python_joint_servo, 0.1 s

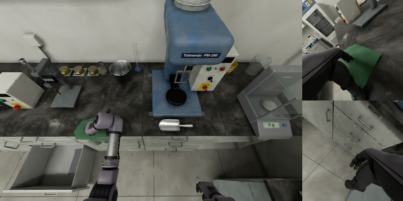R joints -46 0 132 0 -74 0, 131 -270 757, -43 0 -90, 90 0 -43, 41, tips 15 19 124, 23 75 125, 5 75 125, -11 40 66, -27 38 59. L joints 14 -6 85 -43 -96 82, 479 339 834, 0 1 -100, -6 -100 -1, 96, tips 15 13 123, 26 -104 125, 5 -107 125, -11 -40 66, -27 -38 60. Torso joints 470. Base. Head 0 57. Camera 230 0 1570, 54 0 -84, 0 -100 0
right.servo_j([-0.799, 0.003, 2.299, 0.007, -1.300, 0.001])
right.gripper.move(0.041)
right.move_thumb(0.015, 0.019, 0.124)
right.move_index(0.023, 0.075, 0.125)
right.move_middle(0.005, 0.075, 0.125)
right.move_ring(-0.011, 0.040, 0.066)
right.move_little(-0.027, 0.038, 0.059)
left.servo_j([0.253, -0.097, 1.489, -0.750, -1.680, 1.423])
left.gripper.move(0.096)
left.move_thumb(0.015, 0.013, 0.123)
left.move_index(0.026, -0.104, 0.125)
left.move_middle(0.005, -0.107, 0.125)
left.move_ring(-0.011, -0.040, 0.066)
left.move_little(-0.027, -0.038, 0.060)
torso.move(0.470)
base.move(0.000, 0.000, 0.000)
head.move(-0.001, 1.002)

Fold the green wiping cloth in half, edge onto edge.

right.servo_j([-0.801, 0.004, 2.300, 0.007, -1.299, 0.002])
right.gripper.move(0.042)
right.move_thumb(0.016, 0.018, 0.125)
right.move_middle(0.005, 0.075, 0.126)
right.move_ring(-0.012, 0.040, 0.066)
left.servo_j([0.251, -0.096, 1.489, -0.737, -1.684, 1.421])
left.move_thumb(0.015, 0.012, 0.123)
left.move_index(0.026, -0.106, 0.125)
left.move_middle(0.005, -0.106, 0.126)
head.move(0.001, 1.002)
